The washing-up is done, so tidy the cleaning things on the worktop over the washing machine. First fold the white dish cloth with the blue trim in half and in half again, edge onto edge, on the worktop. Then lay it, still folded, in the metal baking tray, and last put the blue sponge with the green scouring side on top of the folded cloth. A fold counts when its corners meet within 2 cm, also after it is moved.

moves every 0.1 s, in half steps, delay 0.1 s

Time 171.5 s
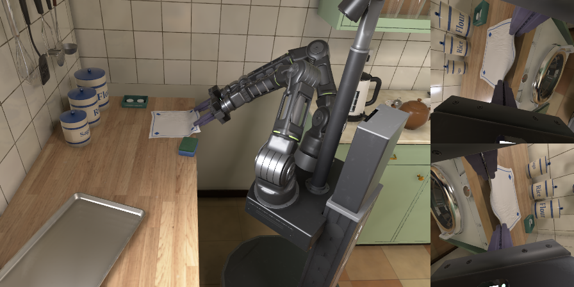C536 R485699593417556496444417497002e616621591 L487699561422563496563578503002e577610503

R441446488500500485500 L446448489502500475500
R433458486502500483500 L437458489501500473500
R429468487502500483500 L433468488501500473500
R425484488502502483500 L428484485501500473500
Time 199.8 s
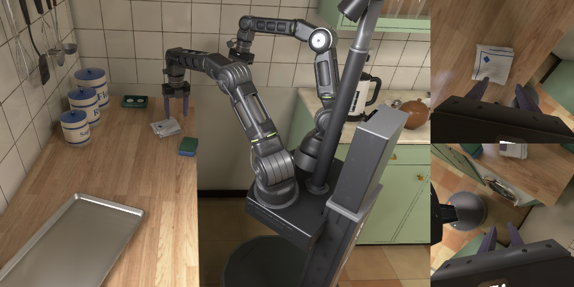C536 R532668604487598488426499567030e608598561 L467691562500600499591501541069e522613498

L500500500500500500471
L486510502502502501500
L466524504504504501500
L450538506504504501500
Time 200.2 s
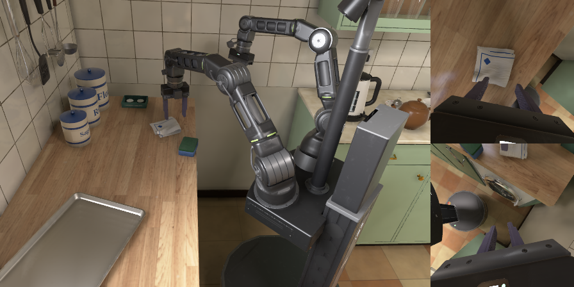C536 R532668604487598488426499567030e608598561 L465692563499600500592501540069e521614498

L445546510506506500500
L454544507
L468540504505502503500
L486536503503502503500
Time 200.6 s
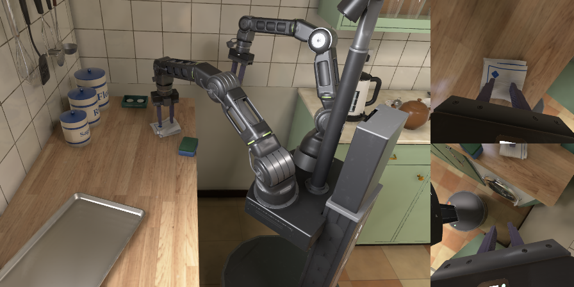C536 R532668604487598488426499567030e608598561 L454702565499600503593499537040e514623501

L498532500
L515520502500506500500
L532506504500512500500
L550504508500516500497
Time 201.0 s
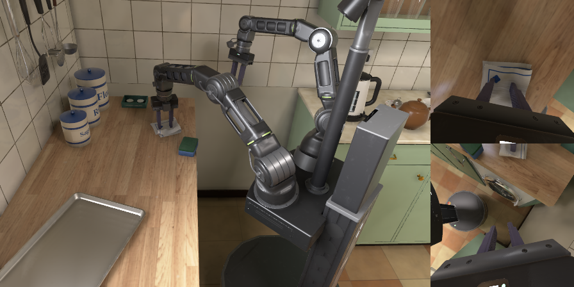C536 R532668604487598488426499567030e608598561 L455707566498600504594500533041e513625502

L558504510500518500509e529474499
L562504509500520498500e529476499
L560504509500520498500e524480498
L560504509500520498500
